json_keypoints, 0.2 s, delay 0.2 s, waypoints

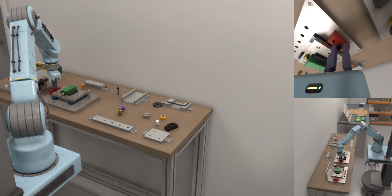R 522 338 57, 0 0 -100, 53 85 0, 14. Base. Camera -611 -850 743, 78 45 -43, 50 -87 0
{"arm": {"points": [521.6, 337.4, 176.6, 512.5, 323.2, 56.6, 530.5, 352.3, 56.6]}, "base": [0.0, 0.0, 0.000]}

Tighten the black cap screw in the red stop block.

{"arm": {"points": [514.3, 338.4, 176.9, 518.7, 322.0, 56.8, 509.2, 355.0, 56.9]}, "base": [0.0, 0.3, 0.000]}
